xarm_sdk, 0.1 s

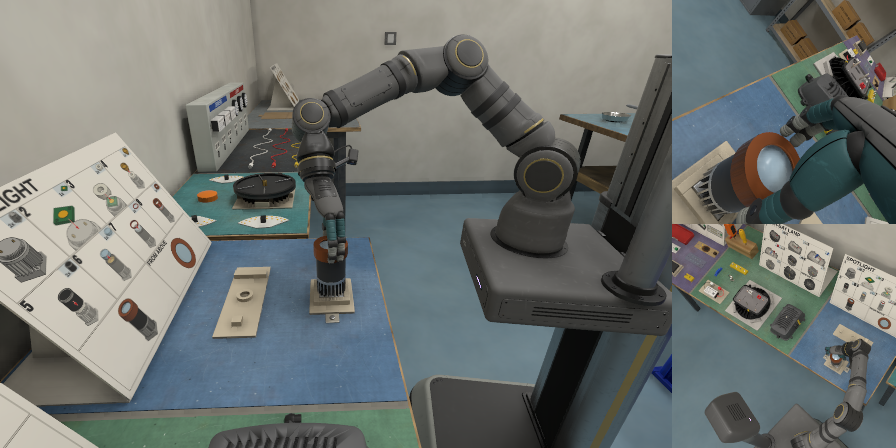R 458 187 936, 1 1 -100, -36 93 0, 72, tips 13 -3 105, 18 81 105, 3 81 106. Base. Camera 377 730 1256, 12 -88 -45, -99 -13 0
arm.set_servo_cartesian([457.7, 187.1, 936.4, 179.8, 0.6, -159.1])
arm.set_gripper_position(755)
arm.move_thumb(13.0, -2.8, 104.7)
arm.move_index(18.0, 81.4, 105.2)
arm.move_middle(3.2, 81.3, 105.6)
base.move(0.0, 0.0, 0.0)

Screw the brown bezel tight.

arm.set_servo_cartesian([457.5, 185.3, 933.9, 180.0, 0.2, -125.6])
arm.set_gripper_position(756)
arm.move_thumb(13.1, -3.2, 104.6)
arm.move_index(18.0, 81.6, 105.2)
arm.move_middle(3.2, 81.5, 105.5)
base.move(-0.1, 0.0, 0.0)
